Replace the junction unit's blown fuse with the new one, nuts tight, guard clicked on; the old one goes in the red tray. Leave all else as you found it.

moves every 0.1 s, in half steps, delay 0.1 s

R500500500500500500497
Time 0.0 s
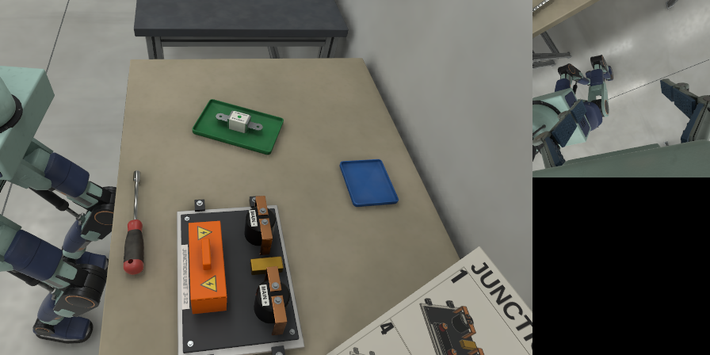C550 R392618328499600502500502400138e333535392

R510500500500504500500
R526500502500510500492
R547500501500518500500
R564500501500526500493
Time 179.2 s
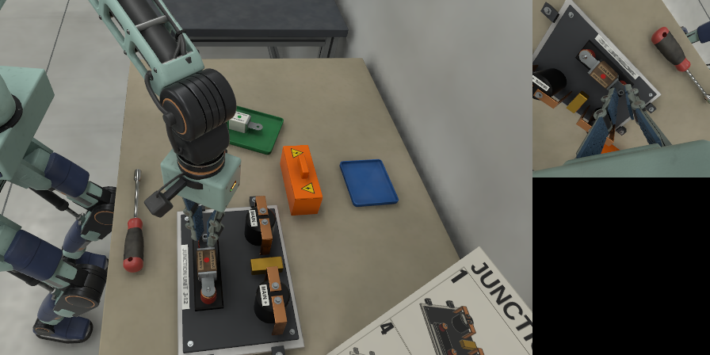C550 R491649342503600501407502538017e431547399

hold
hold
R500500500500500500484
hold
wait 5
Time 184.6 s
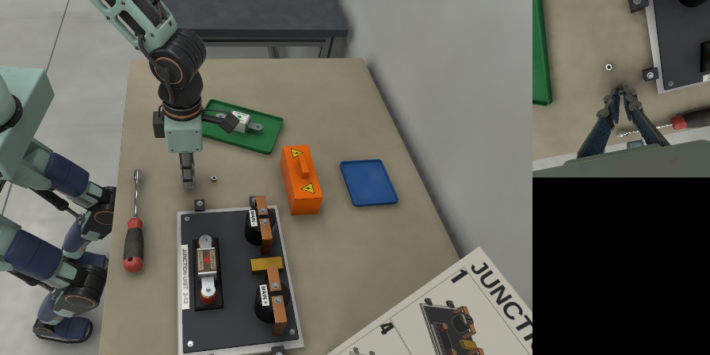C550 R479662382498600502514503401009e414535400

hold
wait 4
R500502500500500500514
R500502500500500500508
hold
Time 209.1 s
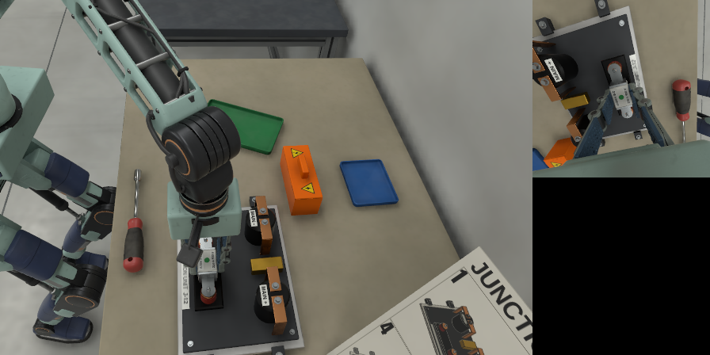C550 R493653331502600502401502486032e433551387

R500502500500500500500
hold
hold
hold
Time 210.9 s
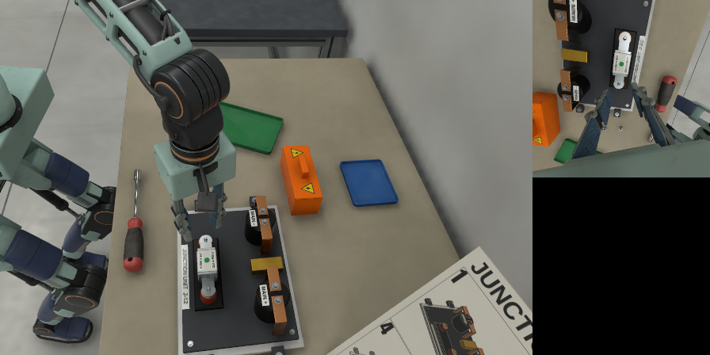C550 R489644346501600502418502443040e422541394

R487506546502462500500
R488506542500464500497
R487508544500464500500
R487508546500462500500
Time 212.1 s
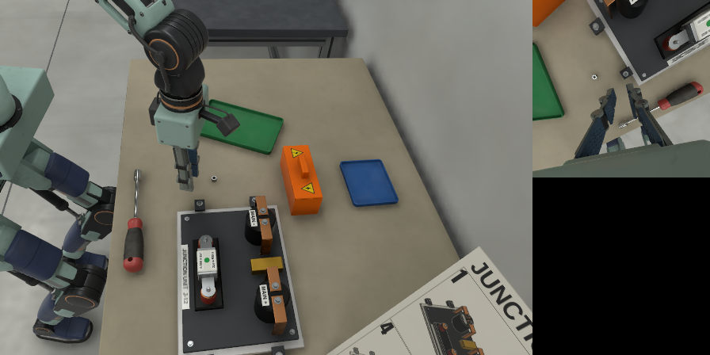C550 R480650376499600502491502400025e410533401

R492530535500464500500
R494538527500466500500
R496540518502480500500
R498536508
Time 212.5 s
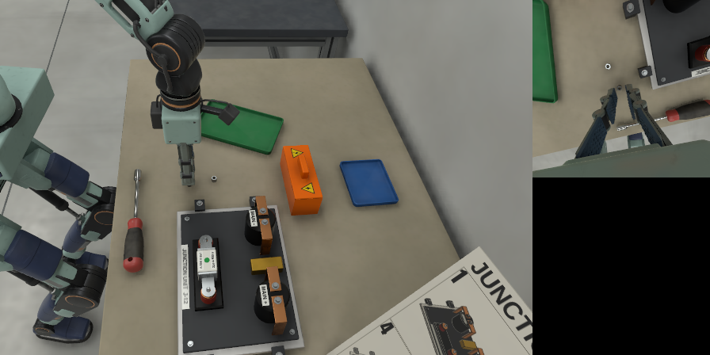C550 R479656382499600502513502401021e410533401

R499530504500500500500
R500520502
R500510500
hold
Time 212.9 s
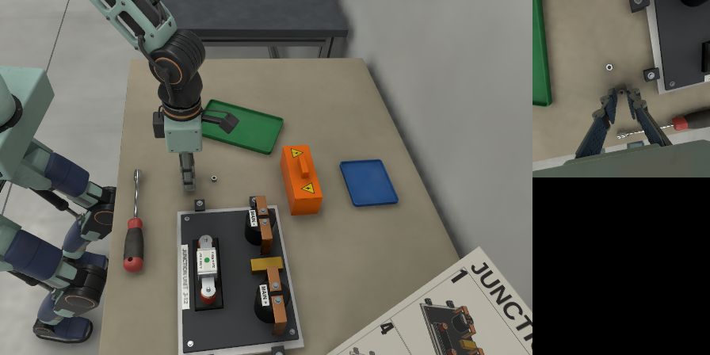C550 R479662382499600502514502401021e414535401

R500500500
hold
R500500500500500500479
R500500500
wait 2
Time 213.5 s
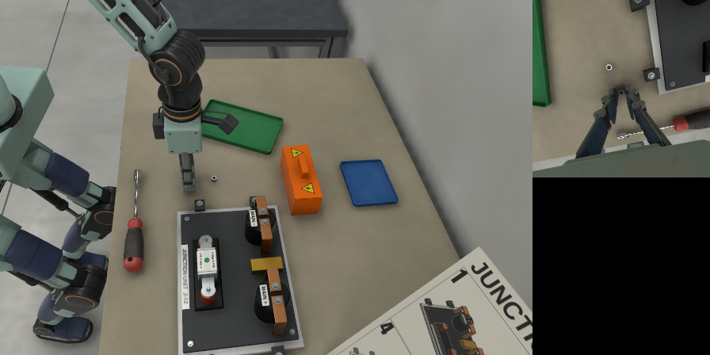C550 R479662382499600502514502401013e414535401

hold
hold
hold
hold
R500488500500492500500
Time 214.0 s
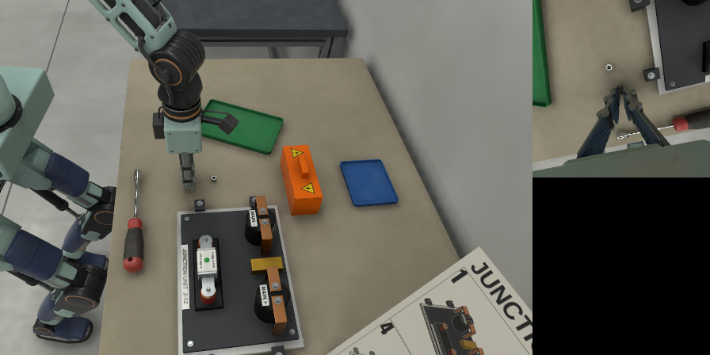C550 R479662382499600502514502401009e414535401

R500476500500482500500
R501470494500474500500
R503468488500468500500
R503468488500464500500
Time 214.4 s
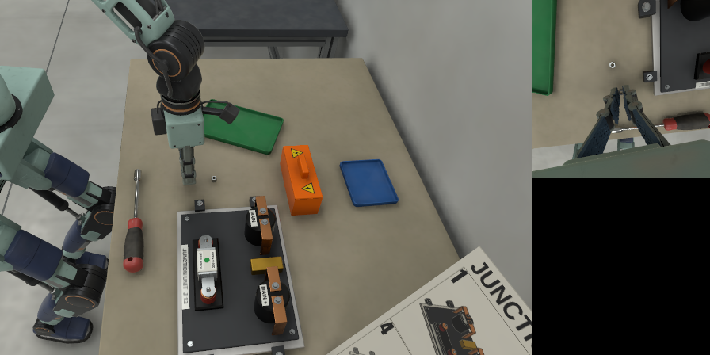C550 R479657382499600502528502404009e411534400

R503468488500462500500
R503472486500464500500
R506476483500464500500
R507482481500464500500
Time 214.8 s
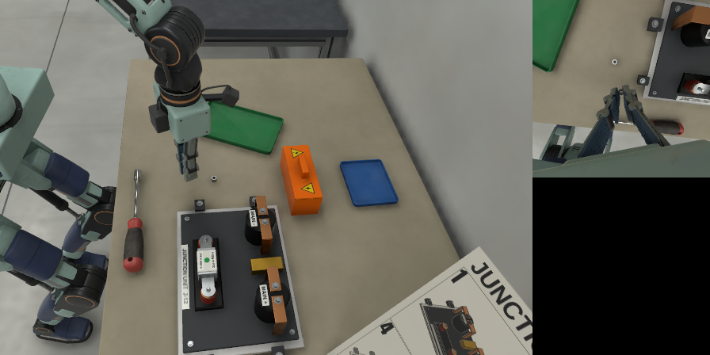C550 R479650378498600501557502418009e408532398

R507486477500466500500
R508492475500466500500
R508496473500466500500
R509496471500466500500
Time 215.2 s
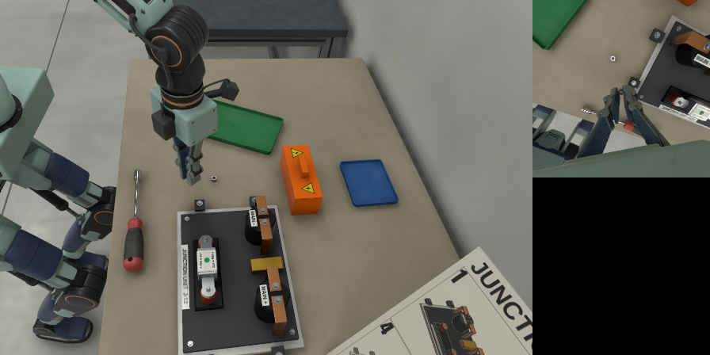C550 R481648374498600501575502433009e408533396

R509496471498466500500
R511496472498464500500
R511498472500464500500
R509496469500466500500
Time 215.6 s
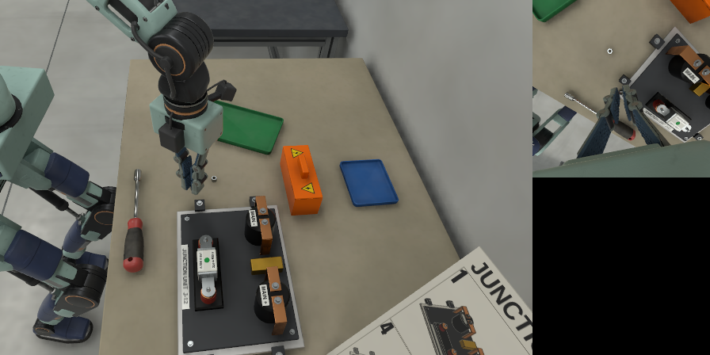C550 R483647367498600500591502458009e411535392

R509496471500466500500
R508496473500466500500
R509498471500466500500
R510496474500466498500
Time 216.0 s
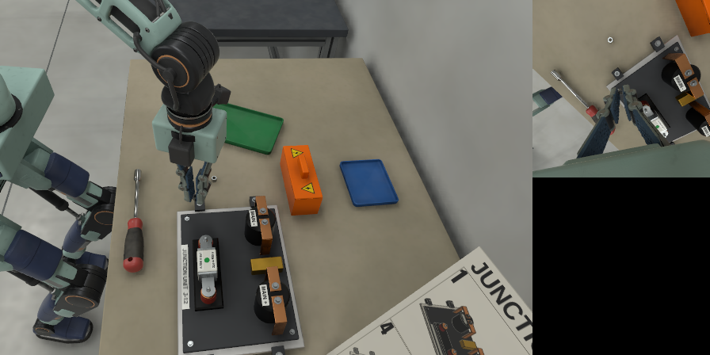C550 R485646361497600500598502480009e412536389

R511496472499466498500
R509496471498464500500e509508490
R509496471500464500500e511510488
R510496474500466500500
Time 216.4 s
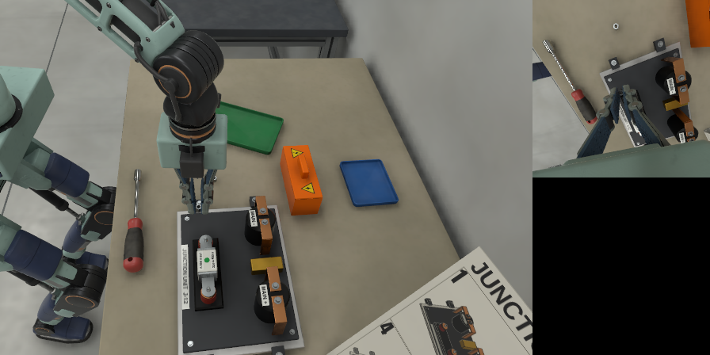C550 R487645354498600499599502511009e414538385

R508498473500466500500
R508498473500466500500
R508496473500466500500
R508498473500466500500
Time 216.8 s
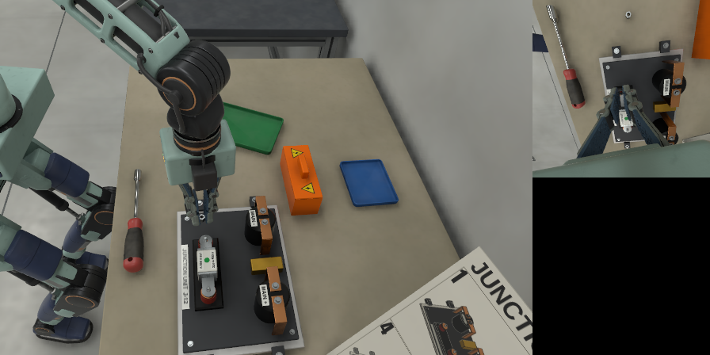C550 R489644349498600499594502533009e415540382

R508504475499466498500
R507510479499466498500
R506512485500466500500
R504514491500478500500
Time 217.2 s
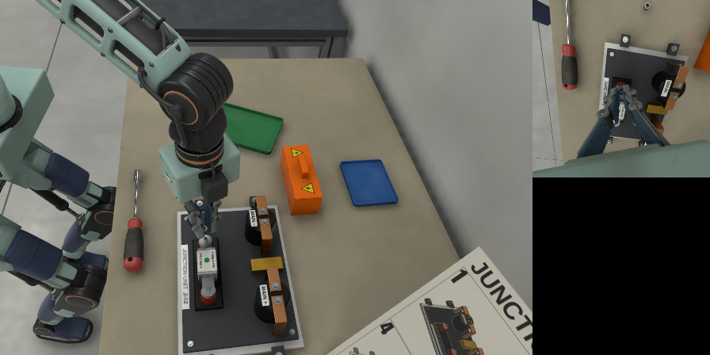C550 R490646344499600498583502556009e416542378

R501514496
hold
R500502498
hold
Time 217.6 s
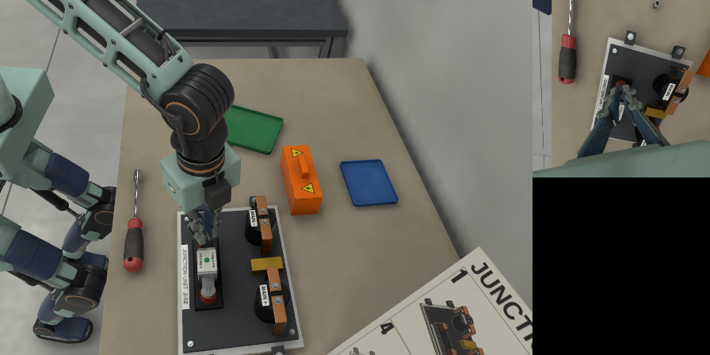C550 R491648343500600498579502562009e417543376

R500500500
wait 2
R500502500
R500506500
R500508500
R500506500
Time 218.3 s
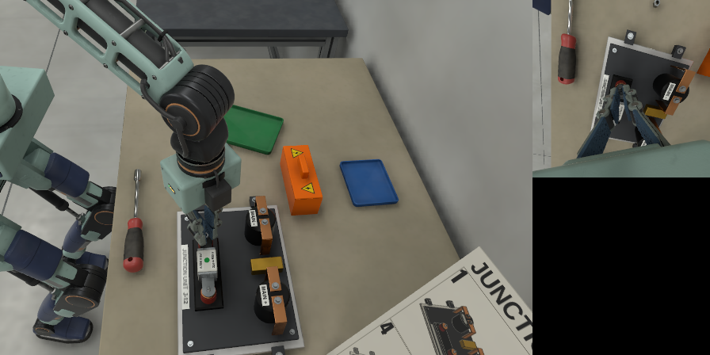C550 R491648343500600498579502561009e417543376

R500504502
R500504502
R500506502
hold
hold
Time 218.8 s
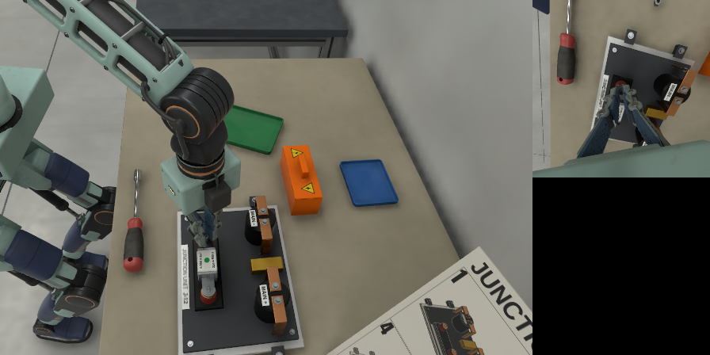C550 R491649343500600498579502561009e418543376

R500506502502514500500
R500506502502536500500
R500506502500566502500
R500506502500592502500
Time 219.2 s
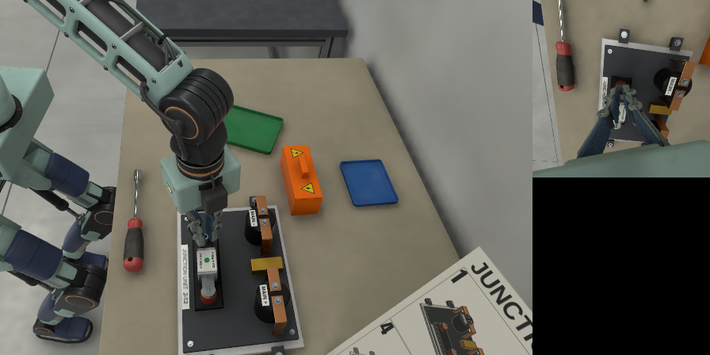C550 R491649343500600498589501546009e418543376

R500506502502604500500
R500506502502606500500
R500506502501606502500
R500506502500608502500
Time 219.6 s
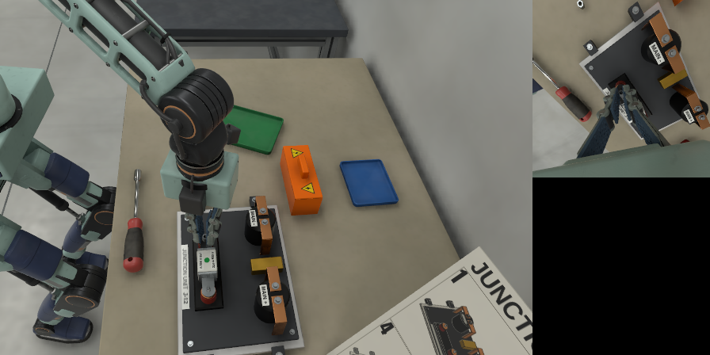C550 R491649343498600500592502461009e421543382

R500506502500606502500
R500506502502606500500
R500506500502606500500
R502506500500606502500
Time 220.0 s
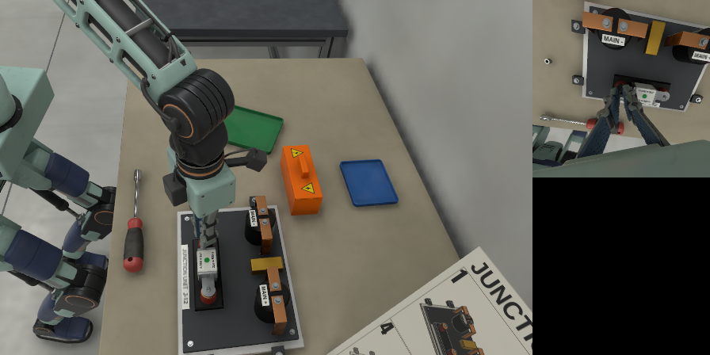C550 R491649343499600502546502411009e422543385

R502506500500608502500
R502506500500606500500e518506527
R500506500500606500500
R500506500500608500500
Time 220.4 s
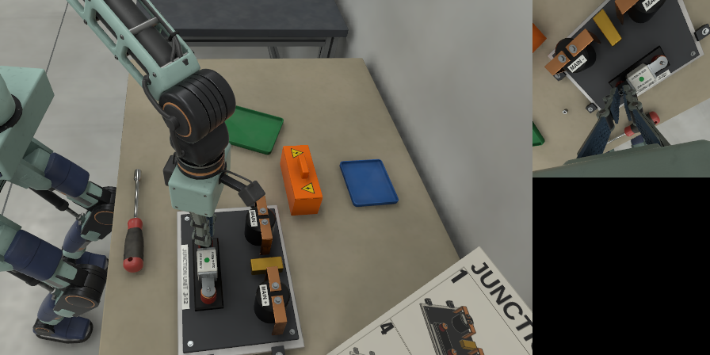C550 R491649343500600503459502409009e426544391

R500506500500608500500
R500504500502608500500
R500504500502606500500
R500504500500606502500
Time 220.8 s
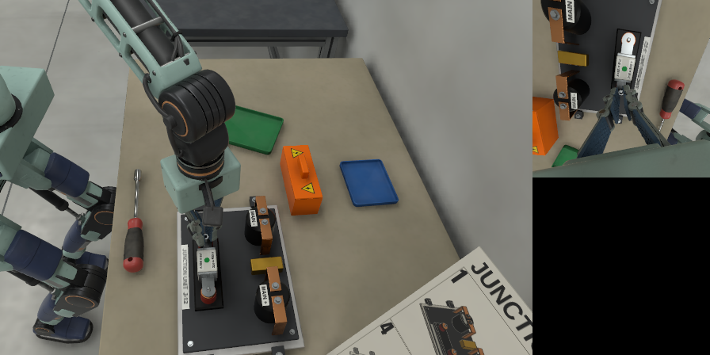C550 R491649343502600503410503457009e428545395

R500504500500606502500
R500504500500608500500
R500504500500608500500e522518530
R500504500500608502500
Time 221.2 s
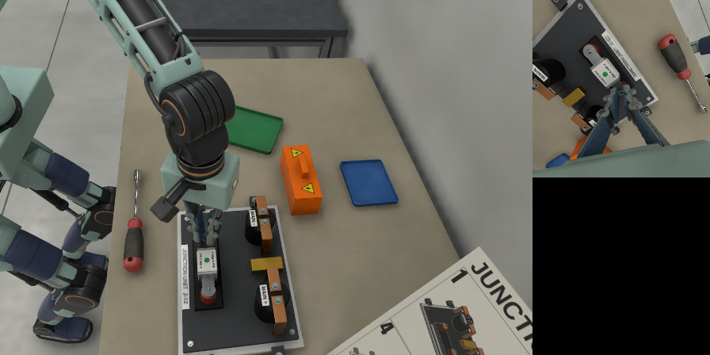C550 R491649342503600501406503535009e432548399

R500504500500606502500
R500504500500610502500
R500504500500608500500
R500504500500608500500
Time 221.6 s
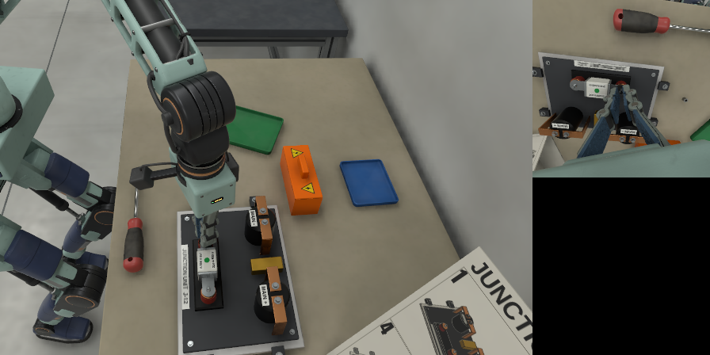C550 R491649342503600499470502595009e437552407

R500504500500606502500
R500504500501608502500
R500504500500608500500
R500504500500600500500e523528526
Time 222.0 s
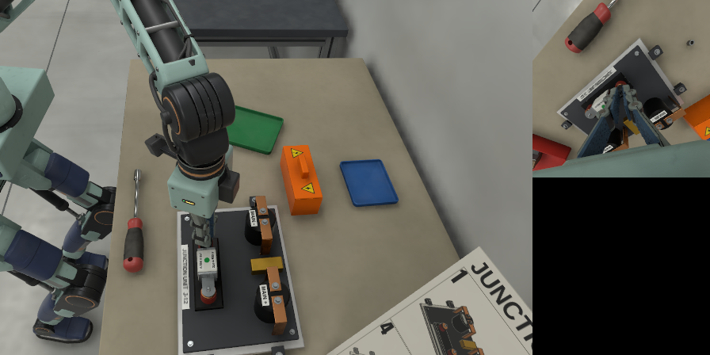C550 R491649342501600498547501588009e441557411

R500504500500578502500
R500504500500552502500
R500504500500524500500
hold
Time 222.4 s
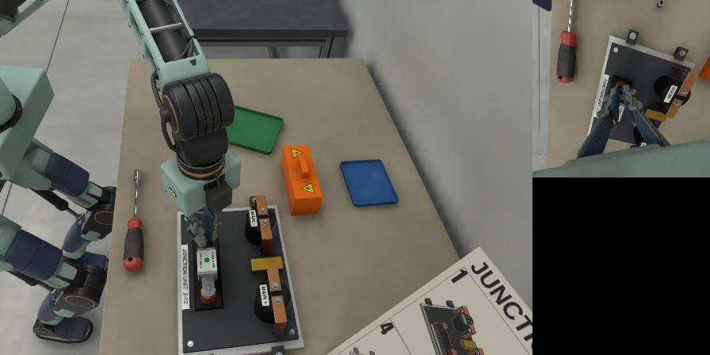C550 R491649342500600498578502563009e443560414

hold
R500504500500502500515
R500504500500502500507
hold
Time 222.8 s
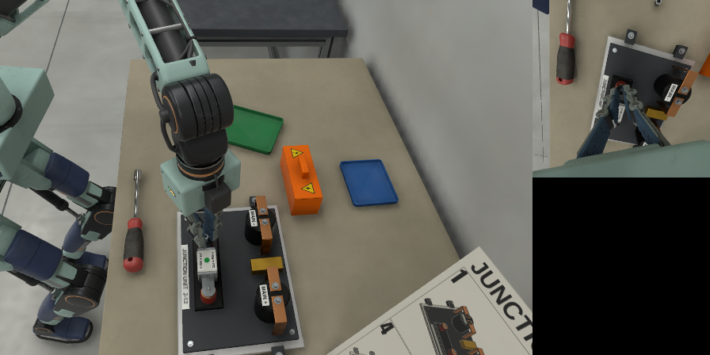C550 R491650343500600498579501561020e443561414

hold
R500496500
R500486500
R500478500500496500500
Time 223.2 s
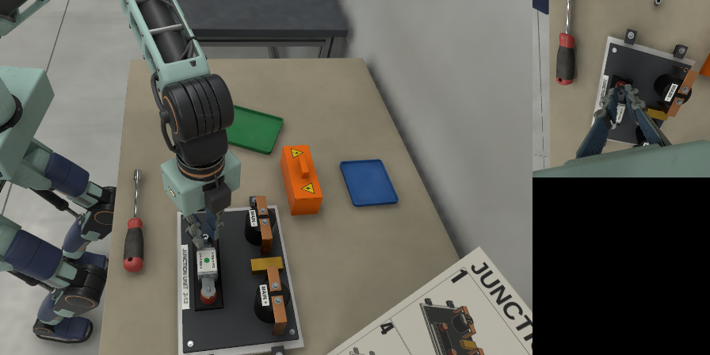C550 R491649343500600498579501561017e443560414

R500484500500484500500
R500494500500466500500
R500500500500436500500
R500500500500410500500
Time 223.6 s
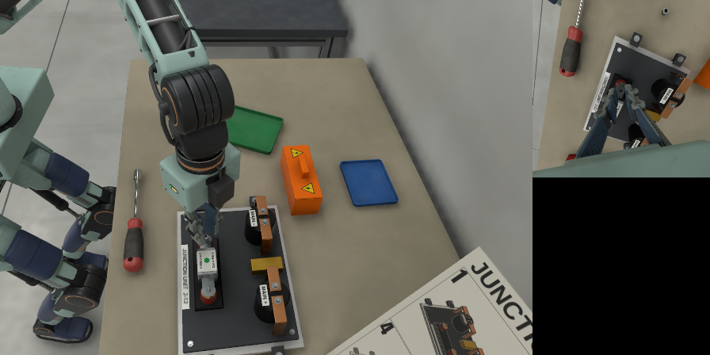C550 R491646343500600498566501575017e442558413

R500500500500396500500
R500500500500394500500
R500500500500394500500
R500500498498394500500
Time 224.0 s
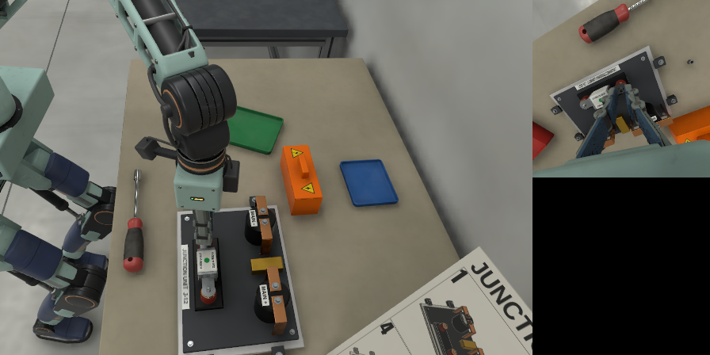C550 R491647342501600499483502599017e437552407

R500500500500396500500e484484482
R500500500500394500500
R500500500500396498500
R498500500500396498500
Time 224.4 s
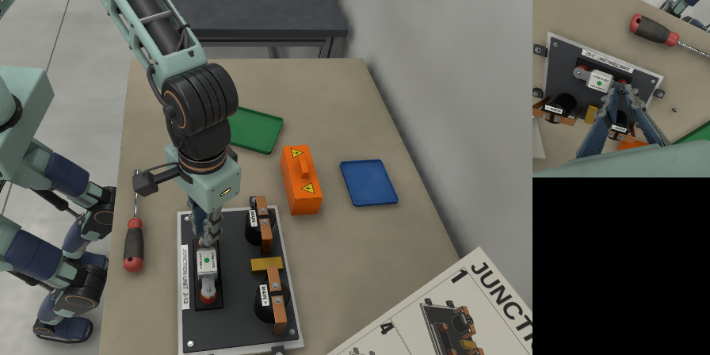C550 R491647342503600500418502557017e433549402

R498500500500394500500
R500500500500392500500
R502500500500396500500
R500500500500394500500
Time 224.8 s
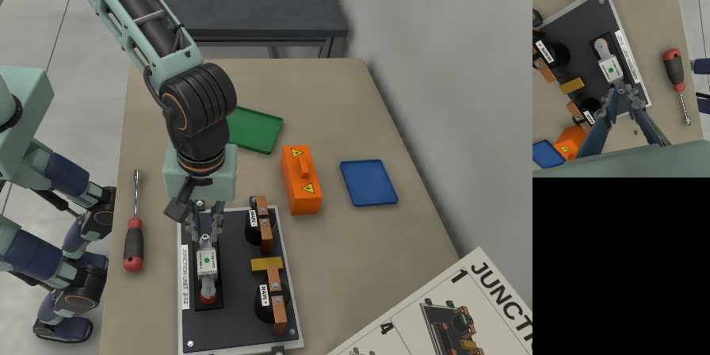C550 R492647342502600502402502481017e429546397

R500500500500394500500
R500500500500396500500e489494485
R500500500500394500500
R500500502500392500500
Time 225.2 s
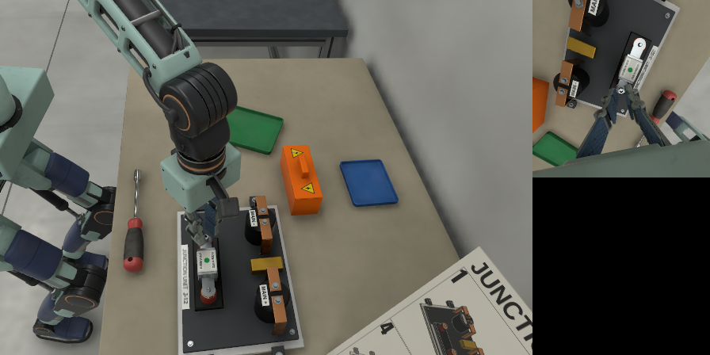C550 R492647343500600503446502416017e427544393

R500500500500396500500
R500500500500394500500
R500500500500396500500
R500500500500394500500
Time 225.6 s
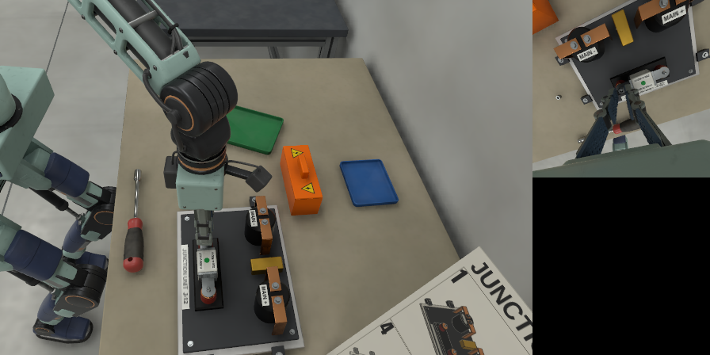C550 R491647343498600502513502401017e424543389

R500500500500396500500
R500500500500396498500
R500500500500394498500
R500500500500396500500
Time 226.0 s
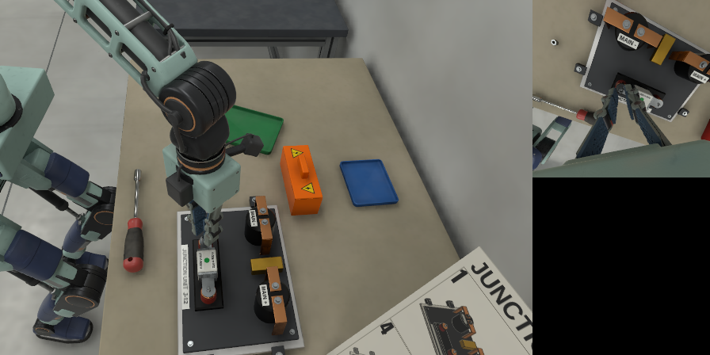C550 R491647343498600500586502448017e421542383

R500500500500396500500
R500500500500396500500
R500500500500396500500
R500500500500398500500e493502486
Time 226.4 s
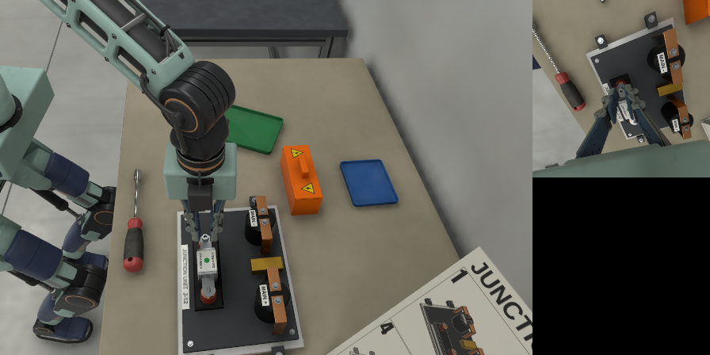C550 R491647343498600499599502515017e419542380

R500500500500422500500
R500502502500452500500
R500510500500478500500
R500516498500494500500
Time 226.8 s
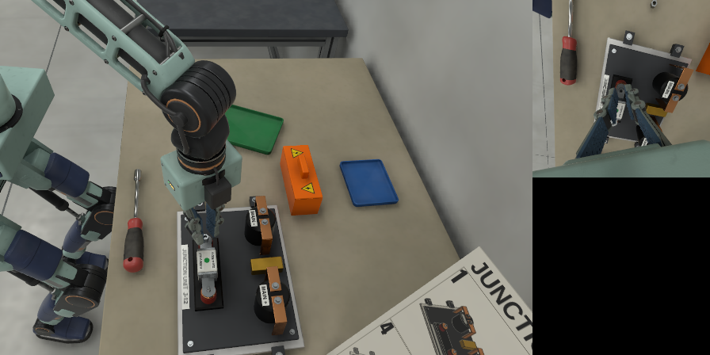C550 R491647343499600498579502561017e418543377

R500516500
R500510502
R500504500
hold
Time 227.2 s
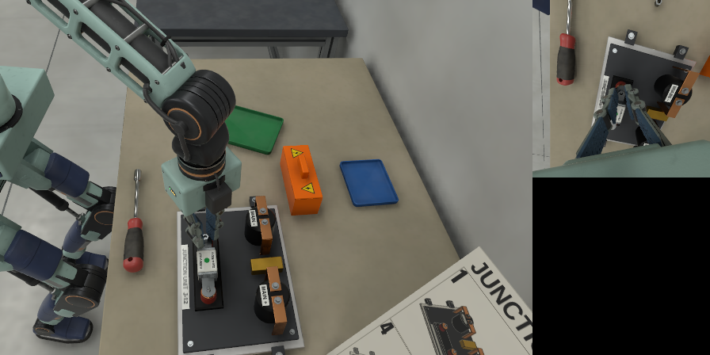C550 R491650343499600498579502562017e419544376

hold
hold
R500500500500500500484
hold
hold
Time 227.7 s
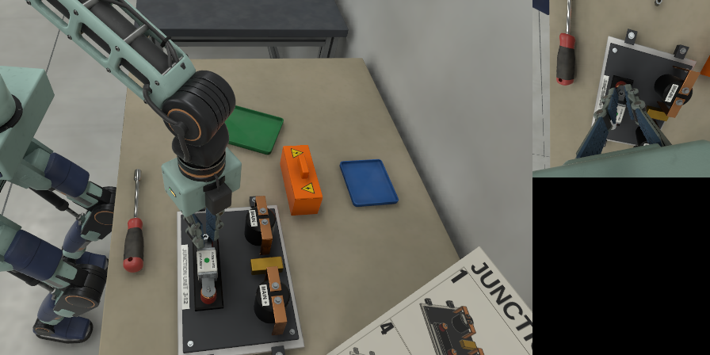C550 R491650343499600498579502561010e419544376

hold
hold
hold
R500500500500502500500
R500500500500514500500
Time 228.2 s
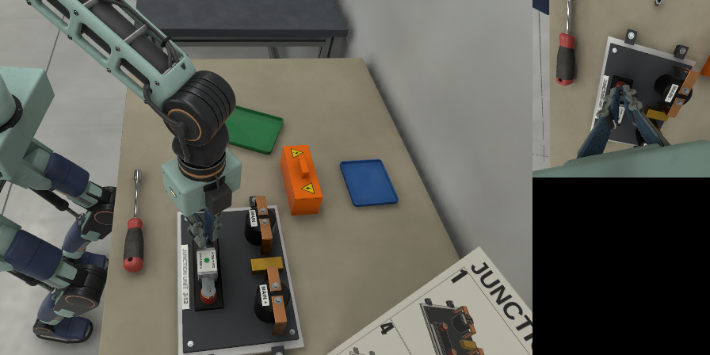C550 R491650343499600498579502561009e419544376

R500500500500534500500
R500500500500566500500
R500500500500592500500
R500500500500604500500
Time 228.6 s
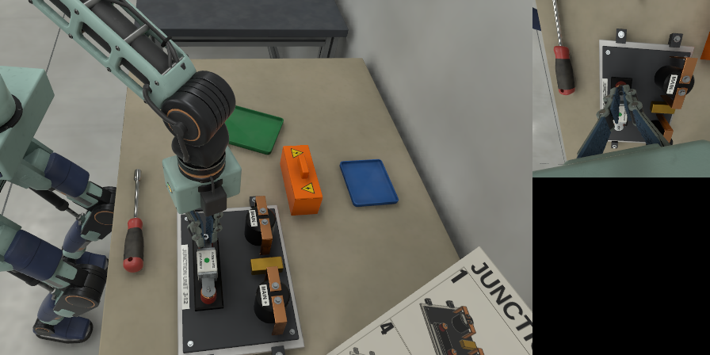C550 R491650343499600499596502529009e420544379

R500500502500606500500
R500500500500606502500
R500500500500606502500
R500500500500606500500
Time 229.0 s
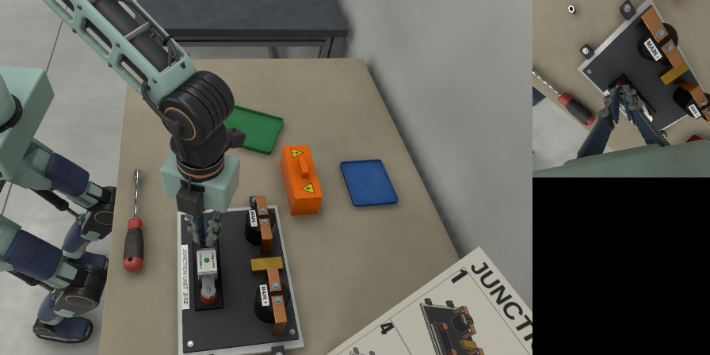C550 R491650343498600500592502461009e421543382

R500500500500606500500
R500500500500604500500
R500500500500608500500e516506526
R500500500502608500500
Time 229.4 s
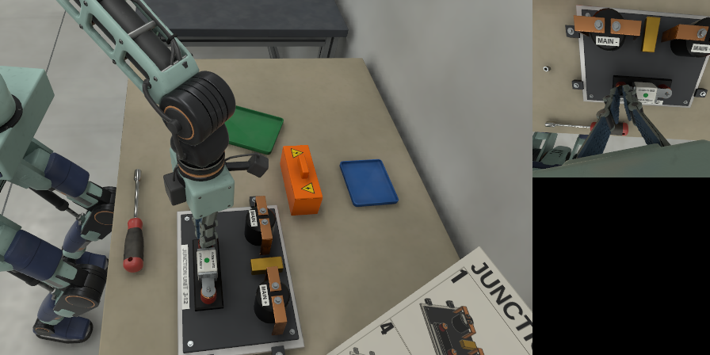C550 R491650343499600502526502404009e425544388

R500500500502604500500
R500500500500606502500
R500500500500604502500
R500500500500606500500
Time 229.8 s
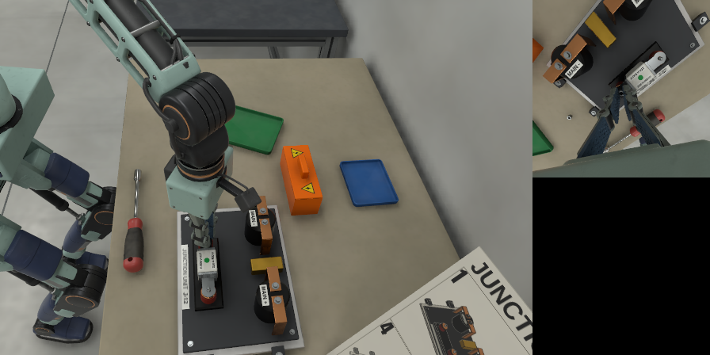C550 R491650343500600503458503409009e427545392

R500500500500604500500
R500500500500604500500
R500500500500604500500
R500500500500604500500e520514529
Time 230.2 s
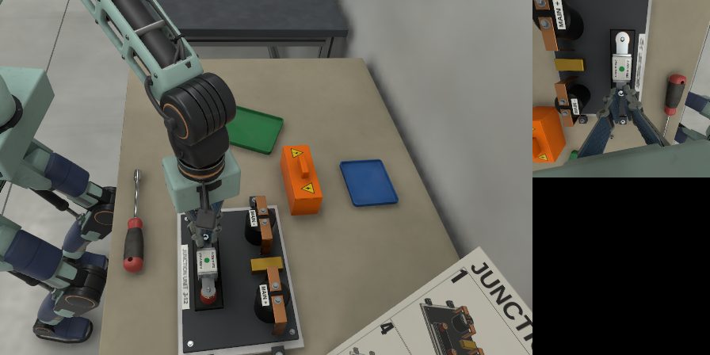C550 R491650343502600502405503467009e430547396

R500500500500604500500
R500500500500606502500
R500500500500604502500
R500500500500604500500
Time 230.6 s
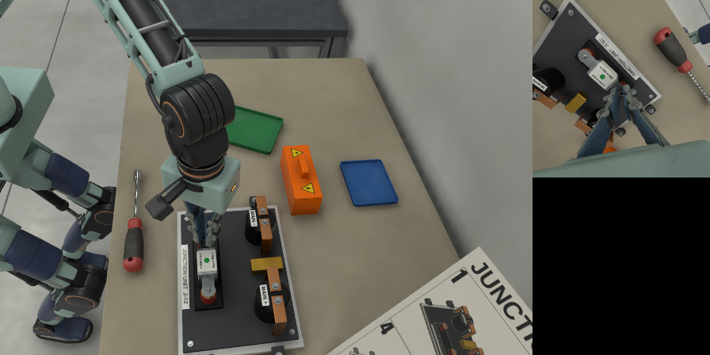C550 R491650342503600501411502545009e434550402

R500500500500606500500
R500500500500604502500
R500500500500604502500
R500500500500606500500
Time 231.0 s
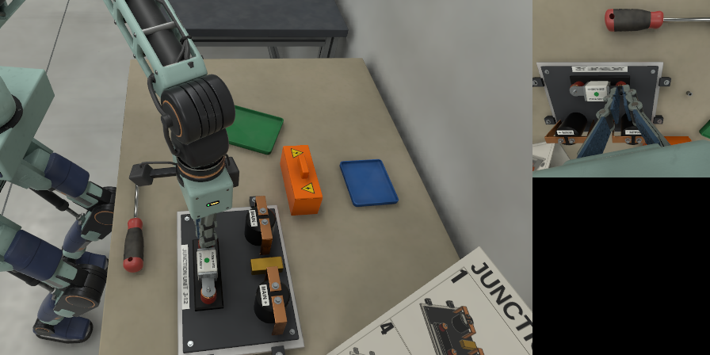C550 R491650342502600499479502598009e439554408

R500500500500604500500e522526528
R500500500500604502500
R500500500500600502500
R500500500500576500500
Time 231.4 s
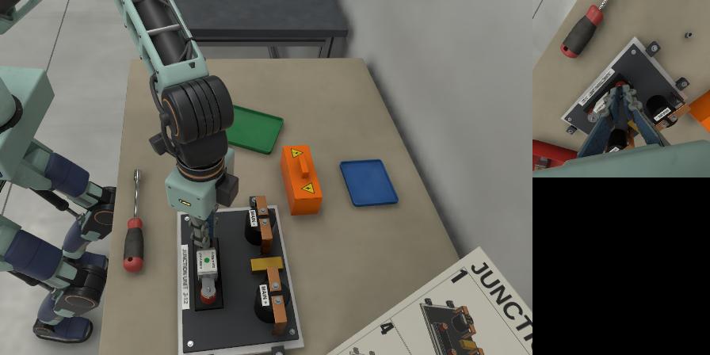C550 R491650342500600498556502583009e443560413

R500500500500548500500
R500500500500524500500
hold
hold
